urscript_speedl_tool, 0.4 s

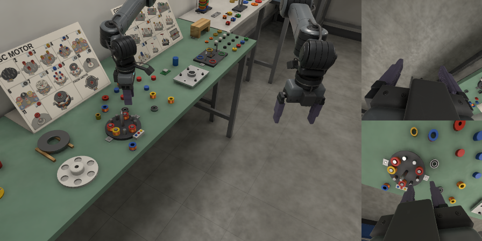R -179 678 915, 0 100 0, 0 0 100, 42. L 354 561 675, 0 100 0, -100 0 0, 94. Base. Camera 788, 2 65 76, 100 -3 0

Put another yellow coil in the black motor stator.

speedl(in_tool([-0.074, 0.144, 0.031, 0.01, 0.00, -0.61]), a=5) # right
rq_move(141) # right
speedl(in_tool([0.000, 0.000, 0.000, 0.00, 0.00, 0.00]), a=5) # left
rq_move(0) # left
set_base([0.000, 0.000, 0.000])
